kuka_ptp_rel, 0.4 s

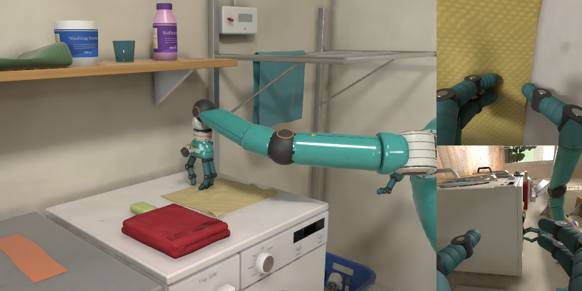R joints 18 32 5 139 101 -67 -51, 317 -69 842, 8 99 -13, 1 13 99, 69, tips 0 -44 145, 12 43 147, -12 43 147. L joints 103 66 -45 47 -107 99 2, 670 449 869, 11 2 -99, 99 0 11, 29, tips 0 24 146, 12 -22 146, -12 -22 146. Torso joints 333. Camera -362 1394 1317, 69 -69 -23, -71 -71 0

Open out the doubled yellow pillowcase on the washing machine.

R: GRIP(69.3)
L: PTP_REL {A1 -1.68, A2 1.82, A3 0.42, A4 5.61, A5 1.98, A6 3.72, A7 3.56}
L: GRIP(34.0)
L: SET_index({index_x 0.0, index_y -1.1, index_z 0.0})
L: SET_middle({middle_x 0.0, middle_y -1.3, middle_z 0.9})
